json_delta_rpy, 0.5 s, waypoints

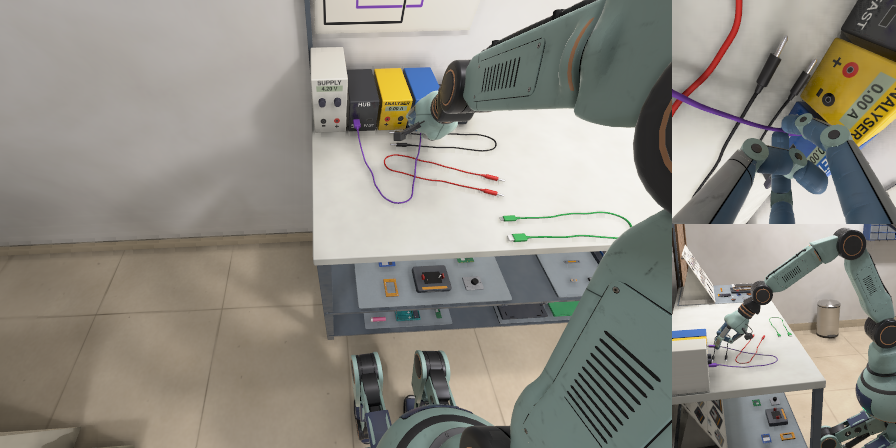R 612 -40 37, 64 -5 -77, 76 -7 64, 14, tips 0 28 101, 9 1 146, -9 0 146. Base. Camera 73 205 451, 55 -4 -84, -7 -100 0

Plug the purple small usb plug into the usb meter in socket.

{"arm": {"position": {"x": 2.4, "y": -0.3, "z": 0.2}, "rotation": {"roll": -0.1, "pitch": -0.2, "yaw": 0.0}, "grip": 0.14, "thumb": {"thumb_x": 0.0, "thumb_y": -0.6, "thumb_z": -1.8}, "index": {"index_x": -9.7, "index_y": 11.6, "index_z": -0.8}, "middle": {"middle_x": 6.4, "middle_y": 12.8, "middle_z": 0.2}}, "base": {"forward": 0.2, "left": 0.0, "turn_left": 0.0}}
